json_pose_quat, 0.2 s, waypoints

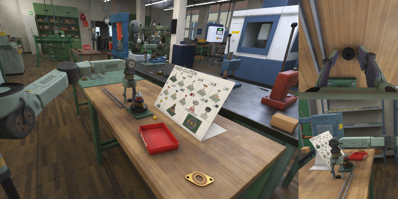R 784 351 880, 0 -1 -100, 100 6 0, 56. Base. Camera 406 -575 1304, 46 80 -39, 87 -49 4
{"arm": {"position": [0.784, 0.351, 0.880], "rotation": [0.003, 0.684, 0.729, -0.002], "gripper": 0.056}, "base": [0.000, 0.000, 0.000]}

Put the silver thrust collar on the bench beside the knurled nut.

{"arm": {"position": [0.784, 0.351, 0.895], "rotation": [0.003, 0.678, 0.735, 0.001]}}
